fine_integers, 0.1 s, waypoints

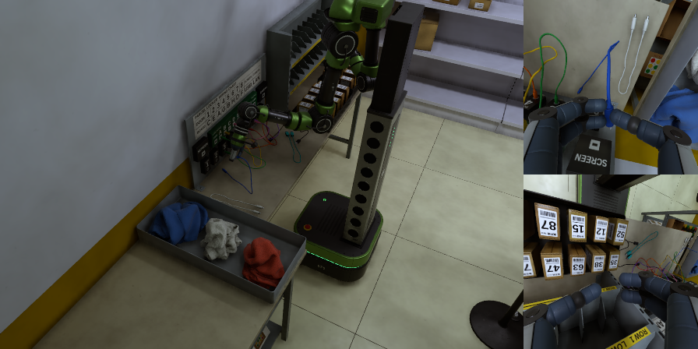R 299 -322 315, 11 46 -88, -24 87 43, 22, tips 0 -20 130, 12 18 131, -12 19 130. L 389 537 239, 20 -3 -98, -15 99 -6, 3, tips 0 8 127, 12 -13 130, -12 -12 131. Base. Camera -423 1809 1490, 35 -66 -67, -88 -48 1
29926,-32155,31462,-3182,28837,6882,2168,0,-2001,12950,1151,1842,13060,-1152,1913,13041,38871,53750,23947,-2379,29352,-711,293,0,752,12651,1151,-1310,13037,-1151,-1192,13081,0,0,0

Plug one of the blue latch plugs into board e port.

29861,-32139,31482,-3182,28833,6881,2154,0,-2023,12960,1151,1870,13073,-1152,1919,13051,33940,55657,30174,-3065,29404,-202,0,0,-71,12137,1152,-536,12617,-1152,-237,12612,-5,-55,-3
